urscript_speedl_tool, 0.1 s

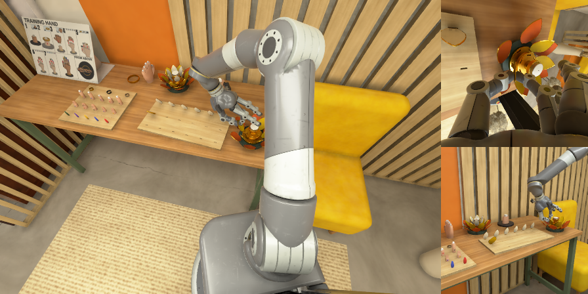R 78 673 591, 51 85 -14, 82 -53 -22, 0, tips 0 -12 175, 30 95 176, 0 8 178, -30 100 175. Base. Head -10 56. Camera 771, 0 83 56, 100 0 0

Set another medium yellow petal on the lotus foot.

speedl(in_tool([0.007, -0.022, 0.013, -0.09, 0.11, -0.13]), a=5)
rq_move(254)
set_thumb([0.000, 0.000, 0.000])
set_index([0.000, 0.000, 0.000])
set_middle([0.000, 0.000, 0.000])
set_ring([0.000, 0.000, 0.000])
set_base([0.000, 0.000, 0.00])
set_head([0.00, 0.00])
